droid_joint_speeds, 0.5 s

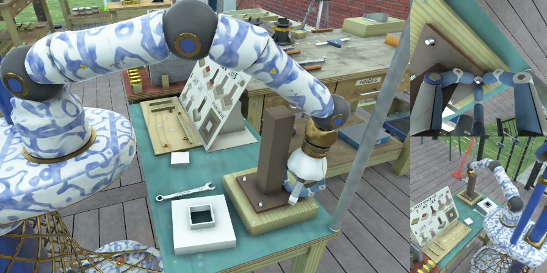R joints 29 68 15 62 -16 59 64, 590 -206 810, -11 6 -99, 22 -97 -8, 19, tips 0 -18 133, 15 8 132, -16 9 132. Torso joints 578. Base. Camera 224 -611 1349, 25 78 -57, 95 -31 -2

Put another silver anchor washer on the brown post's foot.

[-0.11, 0.03, 0.04, -0.23, -0.01, 0.22, -0.13, 0.86, 0.000, 0.000, 0.000, 0.001, 0.002, 0.000, 0.000, 0.000, 0.000, 0.000, 0.000, 0.000, 0.000]
